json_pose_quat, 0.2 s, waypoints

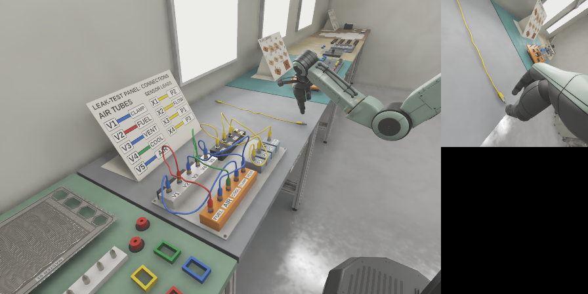R 612 -240 954, -23 -11 -97, 41 -91 0, 16, tips 19 31 149, 21 81 150, 8 52 89, -13 48 80. Base. Camera 373 808 1410, 45 -70 -55, -85 -53 -2
{"arm": {"position": [0.612, -0.240, 0.954], "rotation": [0.028, 0.970, 0.208, -0.124], "gripper": 0.016, "thumb": [0.019, 0.031, 0.149], "index": [0.021, 0.081, 0.150], "middle": [0.008, 0.052, 0.089], "ring": [-0.013, 0.048, 0.080]}, "base": [0.000, 0.000, 0.000]}

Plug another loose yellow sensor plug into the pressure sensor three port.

{"arm": {"position": [0.611, -0.267, 0.924], "rotation": [0.026, 0.980, 0.152, -0.127], "index": [0.020, 0.081, 0.150]}}
